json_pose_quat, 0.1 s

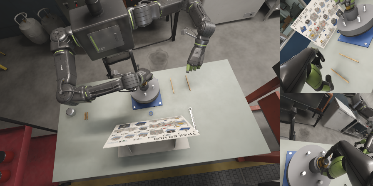R 326 120 1040, 0 2 -100, -72 70 1, 19, tips 15 23 125, 15 70 126, 7 44 74, -10 40 66, -21 39 60. L 321 408 1014, 0 0 -100, -76 65 0, 27, tips 16 -18 107, 16 -76 108, 7 -43 74, -10 -40 66, -21 -39 60. Base. Camera 714 67 1761, -41 2 -91, 29 95 -11
{"right": {"position": [0.326, 0.120, 1.040], "rotation": [0.004, -0.389, 0.921, 0.008], "gripper": 0.019, "thumb": [0.015, 0.023, 0.125], "index": [0.015, 0.070, 0.126], "middle": [0.007, 0.044, 0.074], "ring": [-0.010, 0.040, 0.066], "little": [-0.021, 0.039, 0.060]}, "left": {"position": [0.321, 0.408, 1.014], "rotation": [0.002, -0.421, 0.907, 0.002], "gripper": 0.027, "thumb": [0.016, -0.018, 0.107], "index": [0.016, -0.076, 0.108], "middle": [0.007, -0.043, 0.074], "ring": [-0.010, -0.040, 0.066], "little": [-0.021, -0.039, 0.060]}, "base": [0.000, 0.000, 0.000]}

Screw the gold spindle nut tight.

{"right": {"position": [0.327, 0.118, 1.041], "rotation": [0.005, -0.210, 0.978, 0.007], "gripper": 0.001, "thumb": [0.016, 0.037, 0.122], "index": [0.017, 0.057, 0.123], "middle": [0.007, 0.044, 0.072], "ring": [-0.010, 0.040, 0.065], "little": [-0.021, 0.039, 0.059]}, "left": {"position": [0.321, 0.407, 1.015], "gripper": 0.028, "thumb": [0.016, -0.017, 0.107], "index": [0.016, -0.077, 0.108], "middle": [0.007, -0.044, 0.073], "little": [-0.021, -0.040, 0.060]}}
